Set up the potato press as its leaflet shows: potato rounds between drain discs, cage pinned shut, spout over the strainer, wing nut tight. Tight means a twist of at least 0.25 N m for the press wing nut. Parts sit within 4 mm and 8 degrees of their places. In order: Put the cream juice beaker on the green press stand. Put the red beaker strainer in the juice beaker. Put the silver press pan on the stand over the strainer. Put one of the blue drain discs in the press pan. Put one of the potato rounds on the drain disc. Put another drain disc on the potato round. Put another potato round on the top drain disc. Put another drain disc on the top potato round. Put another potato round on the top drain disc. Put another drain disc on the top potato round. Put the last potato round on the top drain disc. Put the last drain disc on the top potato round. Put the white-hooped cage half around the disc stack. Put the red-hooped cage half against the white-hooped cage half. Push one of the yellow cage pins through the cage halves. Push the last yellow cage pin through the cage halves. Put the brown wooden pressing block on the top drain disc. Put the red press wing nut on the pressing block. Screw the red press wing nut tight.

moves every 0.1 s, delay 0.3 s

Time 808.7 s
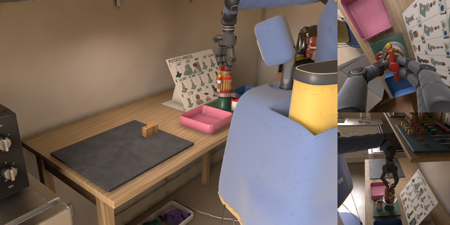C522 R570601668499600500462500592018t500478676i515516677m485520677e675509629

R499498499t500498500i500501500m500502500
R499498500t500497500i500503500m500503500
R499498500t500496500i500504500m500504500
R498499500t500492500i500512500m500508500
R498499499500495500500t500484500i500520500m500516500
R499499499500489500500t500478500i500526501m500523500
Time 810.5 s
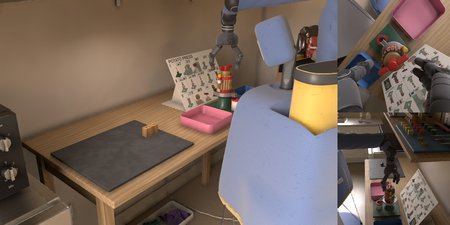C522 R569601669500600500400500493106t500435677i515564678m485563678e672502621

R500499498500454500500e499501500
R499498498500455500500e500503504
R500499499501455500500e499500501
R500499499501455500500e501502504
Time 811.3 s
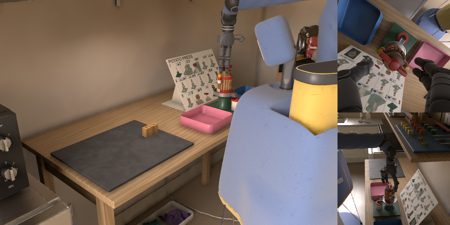C522 R569601669499600500483500401106t500435677i515564678m485563678e672502621

R500498499501469500500e506514518
R500499500501476500500
R499498498500483499500
R499498497500489499500
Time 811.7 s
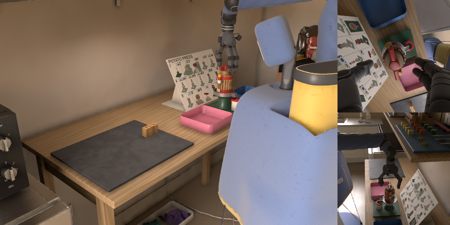C522 R569601669499600500541500409106t500435677i515564678m485563678e673504623

R499498498500494500500
hold
hold
hold
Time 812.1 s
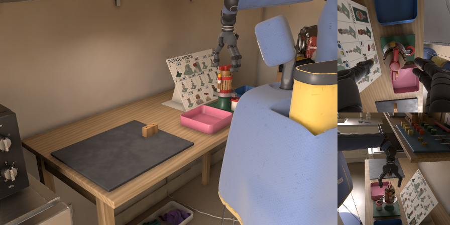C522 R569601669500600501561500421106t500435677i515564678m485563678e673505624

Rt500504500i500499500m500499500
Rt500512500i500490500m500490500
Rt500513500i500488500m500488500
Rt500509500i500488500m500488500
Rt500504500i500488500m500488500
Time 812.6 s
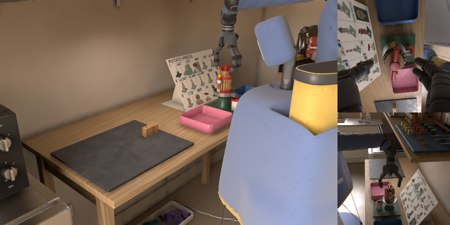C522 R569601669500600500562501421104t500437677i515563678m485563678e673505624

Rt500502500i500488500m500488500
Rt500503500i500488500m500488500
Rt500511500i500488500m500488500
Rt500512500i500488500m500488500
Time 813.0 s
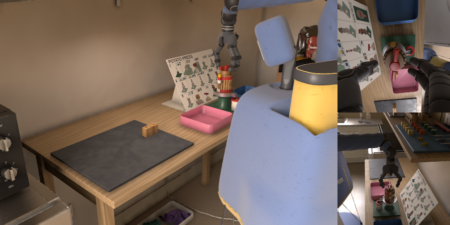C522 R569601669500600500562501421078t500448677i515548678m485548678e673505624

Rt500512500i500488500m500488500
Rt500512500i500488500m500487500
Rt500513500i500488500m500487500
Rt500513500i500487500m500488500
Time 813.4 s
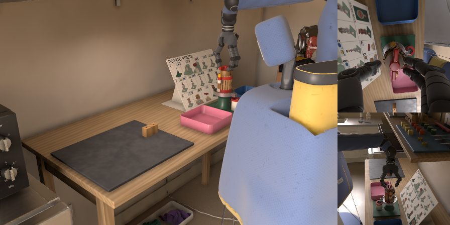C522 R569601669500600500562501421054t500458677i515534678m485534678e673505624

Rt500513500i500494500m500494500
Rt500511500i500495500m500495500
Rt500501499i500498499m500498499
Rt500501498i500496498m500495498
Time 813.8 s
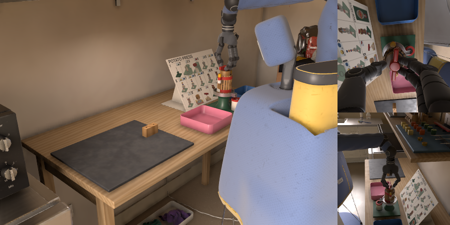C522 R569601669500600500562501421025t500473677i515520679m485520679e673505624

Rt500504496i500493496m500493496
Rt500506497i500493497m500493497
Rt500508498i500492498m500492498
Rt500507498
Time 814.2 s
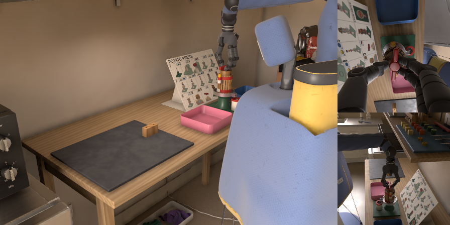C522 R569601669500600500562501421020t500477676i515519678m485519678e673505624

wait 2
R499499499500506500500
R499499499500512500500
R499499499500517500500
R499499499501519500500
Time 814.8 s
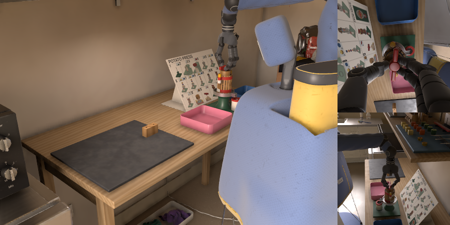C522 R570601669500600500561500421017t500478676i515518678m485517678e673505624

R499499499501521500500
R499498499500521500500e501503504
R499498499500519500500
R499499499500516500500
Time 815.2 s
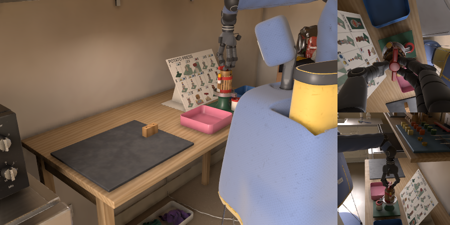C522 R570601669500600501540501408017t500478676i515518678m485517678e674506626

hold
R499499499500503500500
hold
hold
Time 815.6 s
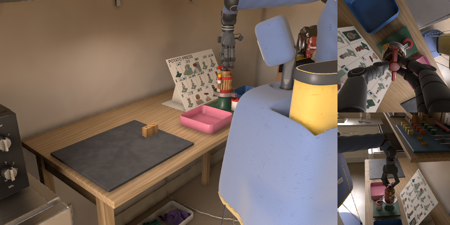C522 R570601669500600500516500401017t500478676i515518678m485517678e674507628

R499499499501507500500
R499499499501513500500
R500499499500517500500
R500499499500519500500
R500499498500520500500e502504504
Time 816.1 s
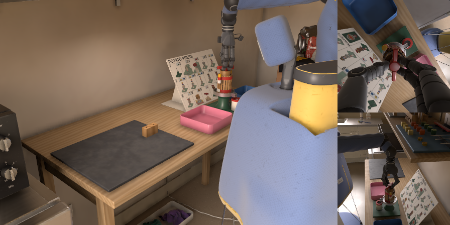C522 R570601669500600501512501401017t500478676i515518678m485517678e674507628

R499499498500521500500e502504504
R499499498500519500500e501504504
R499499498500516500500
R499499498500509500500
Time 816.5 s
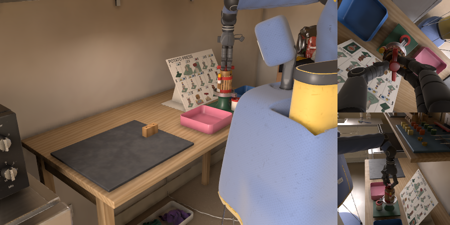C522 R570601669500600501486501401017t500478676i515518678m485517678e674509630

hold
hold
R499499499500507500500
R500498499500513500500e501501502
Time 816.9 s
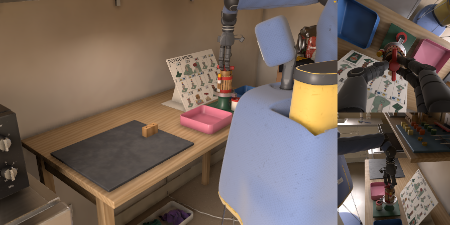C522 R570601669500600500465500406017t500478676i515517678m485516678e674510631

R500498499501517500500e500494493
R500499499501519500500e499493491
R500498498500521500500e500498497
R500499499500521500500e501503504
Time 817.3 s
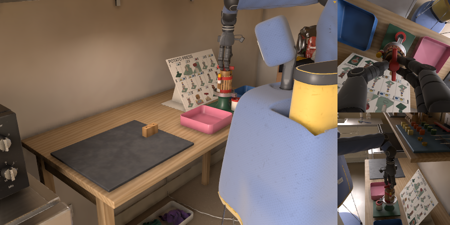C522 R570601669500600500457500410017t500478676i515517678m485517678e675510631

R500499499500519500500e502504506
R500498499500515500500t500506498i500495498e502504505
R499498499500509500500t500507498i500494498m500493497e501503503
Rt500506498
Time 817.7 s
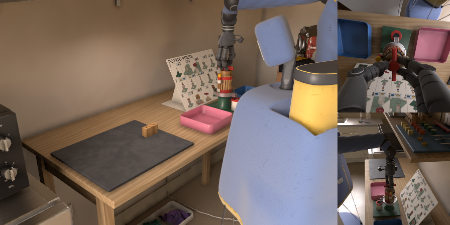C522 R570601669500600500433501426017t500478676i515517678m485517678e674508629

Rt500507498
hold
hold
R500498499500506500500
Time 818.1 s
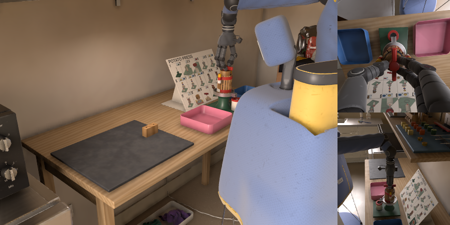C522 R570601669500600500423500436017t500478676i515517678m485517678e674509630

R499498499500513500500
R500498499500517500500
R500498498501519500500e501502502
R499498499501521500500e499494493
R499498499500520500500e498493491
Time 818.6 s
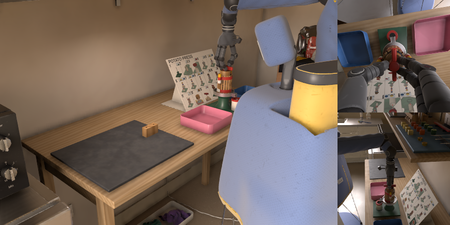C522 R570601669500600500418500443017t500478676i515517678m485517678e674510631

R499498499500518500500e500498497
R500499499500516500500e502503503
R500498499500510500500
Ri500496498m500491497
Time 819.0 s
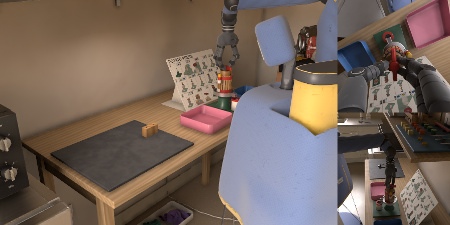C522 R570601669501600500405501468017t500478676i515516678m485517678e674508628

hold
hold
R500498499501506500500
R500498499501512500500
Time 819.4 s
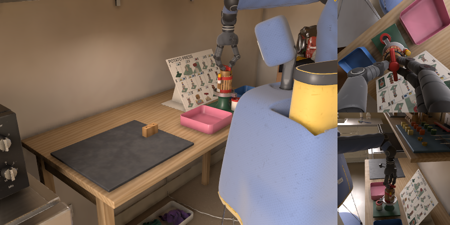C522 R570601669501600500402500482017t500478676i515516678m485518678e674508629

R500498499500515500500
R499498499500514500500
R500498499500509500500
hold
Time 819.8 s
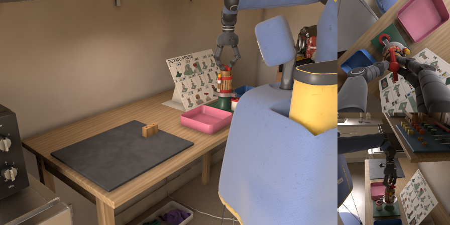C522 R570601668500600500400500492017t500478676i515516677m485518678e675509629

hold
R500498499500505500500
R499498498500510500500e500500501
R500498499500513500500
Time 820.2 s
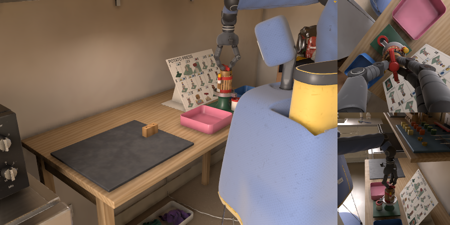C522 R570601668500600500400500502018t500477676i515516677m485518678e675510631

R500498499501514500500i500497499m500489496
R500498500500514500500e499497496
R500498500500512500500e497491489
Re497493491
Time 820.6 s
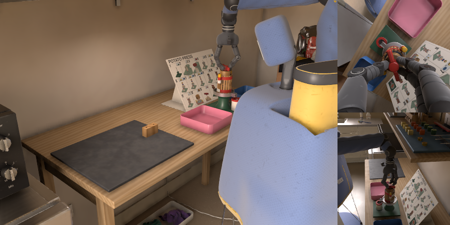C522 R570601668500600500401500516018t500477676i515515677m485519679e675510631

R501498500501503500500
R501498500
hold
Ri500499500
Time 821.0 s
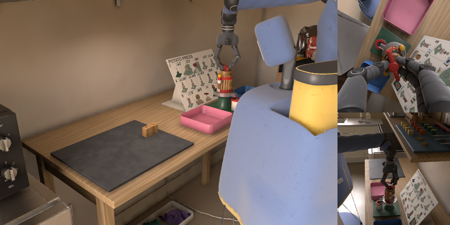C522 R570601668500600500404500528018t500477676i515515677m485519678e674507628

hold
Rt500510496i500497499m500485494
Rt500517493i500491496m500480491
Rt500520491i500488495m500477490
Rt500521491m500476490
Rt500520492
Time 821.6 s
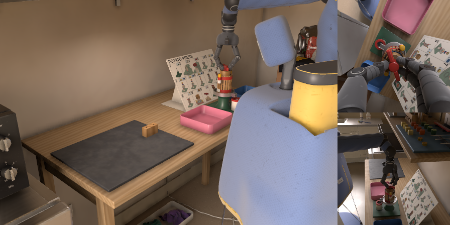C522 R570601668500600500404500528018t500477676i515515677m485520678e674507628

R500498500500501499500i500489496
hold
hold
hold
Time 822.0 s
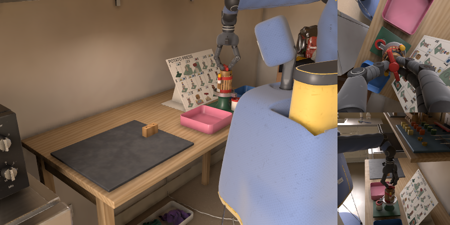C522 R570601668500600500404500528016t500478676i515514677m485519678e675507628

hold
R501498500500505500500
R501498500500510500500
R501498500501513500500
R500498500501514500500
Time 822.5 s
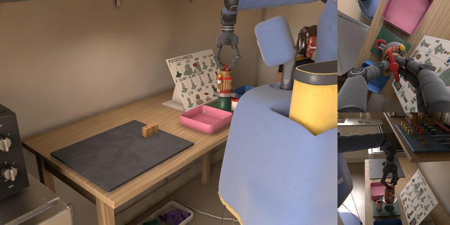C522 R570601668500600500404500529016t500478676i515514677m485519678e674507628

R500498500500514500500
R500498500500513499500
Ri500491497m500476490
hold
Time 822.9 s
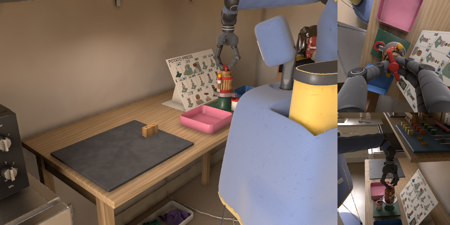C522 R570601668500600500411500545016t500478676i515514677m485519678e675508629

R501498499500502500500
hold
hold
hold
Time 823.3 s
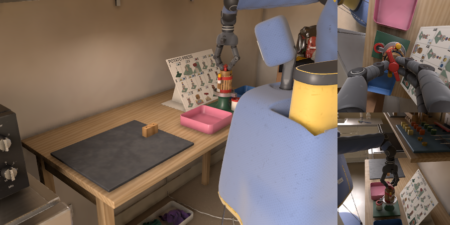C522 R570601668500600500414500552016t500478676i515513677m485519678e674509630

hold
R500498500500504500500
R500498499500508500500e500500500
R500498499501512500500
R500498499501513499500
R501498499500514499500
